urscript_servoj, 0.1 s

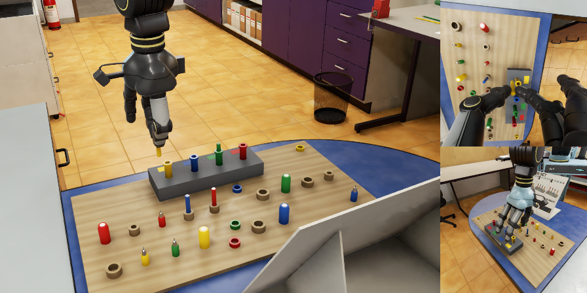R joints 11 43 -9 95 8 39 14, 754 -222 169, 6 -4 -100, 79 -61 7, 4, tips 0 -16 175, 30 95 176, 0 12 178, -30 97 176. Torso joints 530. Camera 254 378 566, 44 -75 -49, -87 -49 -3
servoj([0.1869, 0.7444, -0.1616, 1.6634, 0.1434, 0.6786, 0.2429])
rq_move(248)
set_thumb([0.000, -0.016, 0.175])
set_index([0.030, 0.095, 0.176])
set_middle([0.000, 0.012, 0.178])
set_ring([-0.030, 0.097, 0.176])
set_torso([0.530])

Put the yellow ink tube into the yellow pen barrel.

servoj([0.2182, 0.7682, -0.1612, 1.6300, 0.1438, 0.6893, 0.2216])
rq_move(255)
set_thumb([0.000, -0.009, 0.173])
set_index([0.030, 0.096, 0.176])
set_middle([0.000, 0.000, 0.173])
